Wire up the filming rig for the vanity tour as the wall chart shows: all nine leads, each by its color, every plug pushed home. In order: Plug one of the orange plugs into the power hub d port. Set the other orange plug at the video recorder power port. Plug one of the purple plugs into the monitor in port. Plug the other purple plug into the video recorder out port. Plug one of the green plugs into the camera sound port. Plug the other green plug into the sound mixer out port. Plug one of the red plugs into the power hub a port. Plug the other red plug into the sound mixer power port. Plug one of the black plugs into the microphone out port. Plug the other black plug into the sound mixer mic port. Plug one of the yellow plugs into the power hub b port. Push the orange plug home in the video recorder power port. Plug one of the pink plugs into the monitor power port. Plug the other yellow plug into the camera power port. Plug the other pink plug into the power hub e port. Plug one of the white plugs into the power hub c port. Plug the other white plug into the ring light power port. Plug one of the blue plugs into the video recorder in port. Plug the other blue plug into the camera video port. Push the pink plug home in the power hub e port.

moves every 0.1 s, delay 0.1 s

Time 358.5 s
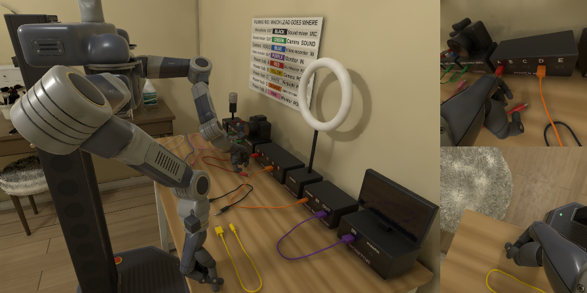C525 R498636362569570484428565474000t530555618i519539620m506545563r490543556l478542551e446528343 L524636488524596483445498416015t517475606i518433608m507456574r490460566l479461559e478547537

Li499498500r500500501
L499501500i499496501m500500502l500500501
L499504500
L499509500
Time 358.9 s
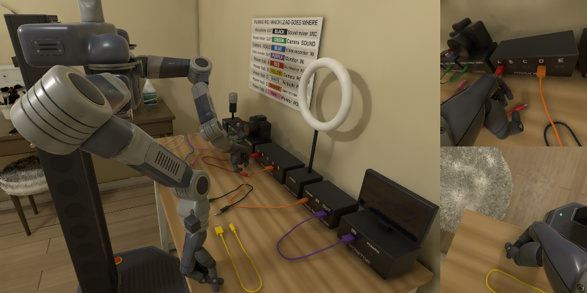C525 R498636362569570484428565474000t530555618i519539620m506545563r490543556l478542551e446528343 L524637488524596483446498416014t517474606i517433607m506457574r490460566l479461560e478548537

L499514501
L499515501
L500510501
L500505501
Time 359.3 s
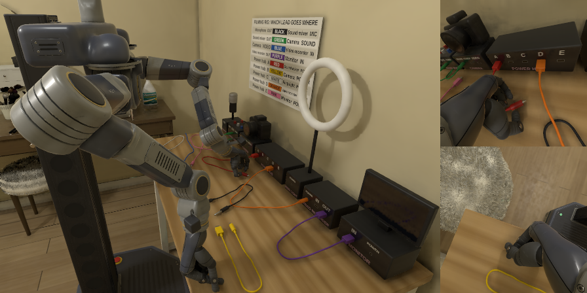C525 R498636362569570484428565474000t530555618i519539620m506545563r490543556l478542551e446528343 L524642488524596483446498416015t517474606i517432608m506457575r490460566l479461560e478551535

hold
hold
hold
Lt501495500i501505500
hold
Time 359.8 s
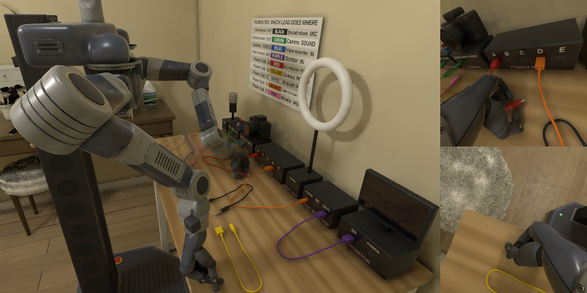C525 R498636362569570484428565474000t530555618i519539620m506545563r490543556l478542551e446528343 L524643488524596483446498416013t517473606i517433608m506457575r490460566l479461560e478552535

L499500500i501505500
Lt500498500i500505500
Li500505500
Lt500498500i501505500
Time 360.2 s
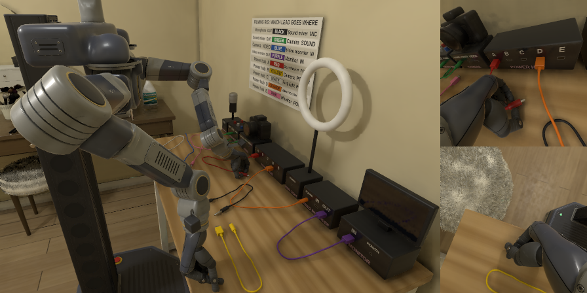C525 R498636362569570484428565474000t530555618i519539620m506545563r490543556l478542551e446528343 L524644488524596483446498416005t518469606i518440608m506457575r490460566l479461560e478552535

L499499501t500497500i501505500
Lt500496500i501505500
Lt500500499i500501499
Lt500498498i500503498m500500497r500500498l500500498
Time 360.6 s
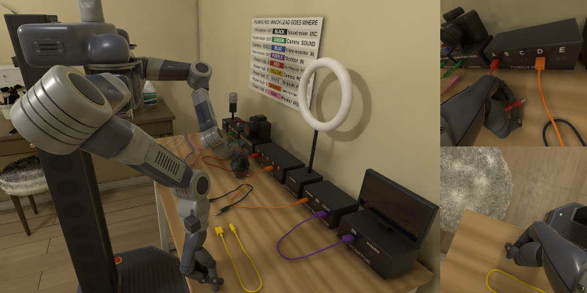C525 R498636362569570484428565474000t530555618i519539620m506545563r490543556l478542551e446528343 L524643488524596483446499416003t518467607i519443609m506457575r490460566l479461560e478552535

Li500503497r500500497
Lt501496498i501504498m500500497l501500497
Lm500500497r500500497
Lt500497499m500500497r500500497l501500498
